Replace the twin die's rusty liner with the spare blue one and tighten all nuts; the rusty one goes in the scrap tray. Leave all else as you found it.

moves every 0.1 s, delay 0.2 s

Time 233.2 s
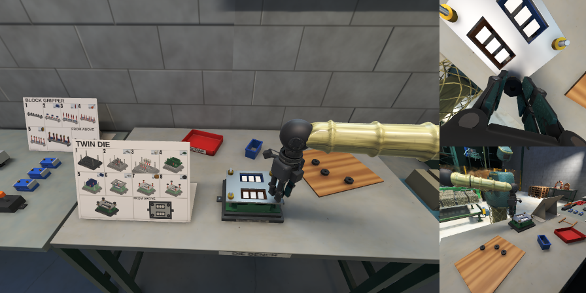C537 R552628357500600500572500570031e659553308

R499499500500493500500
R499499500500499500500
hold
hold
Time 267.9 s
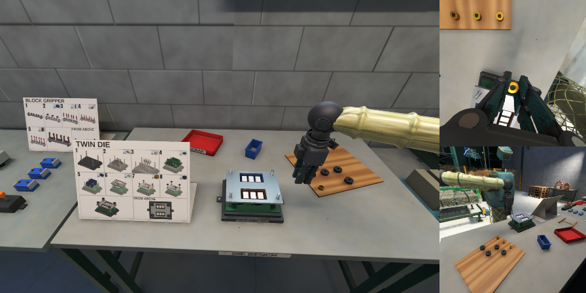C537 R580622369500600500495500400017e670555290

R549523522
R549523522e508514486
R548522523e506514490
R548523523
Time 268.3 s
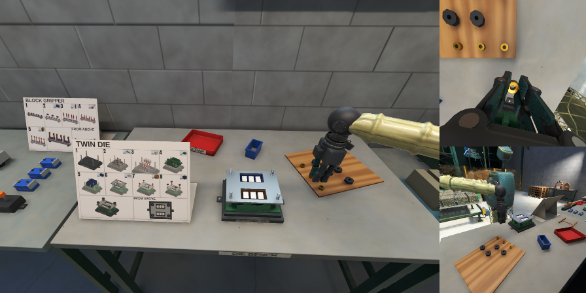C537 R602632379500600500495500400017e673561284

R547523522
R541525519
R533527515
R519528509
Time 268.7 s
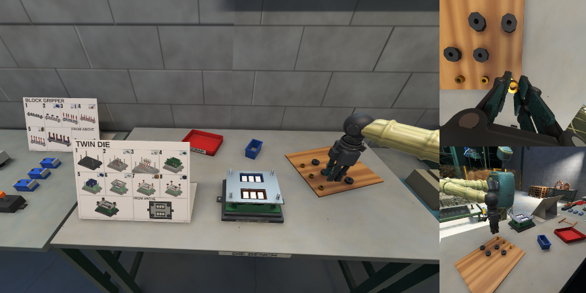C537 R620641386500600500495500400017e674564282

R507527504
R500522501e499508504
R499515500500500500500
R499508500
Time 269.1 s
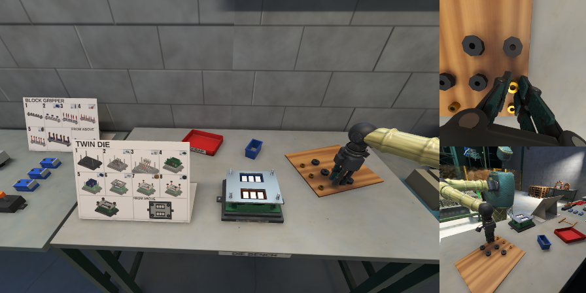C537 R627654390500600500495500400017e674567283

R499502500500500500519
hold
hold
hold
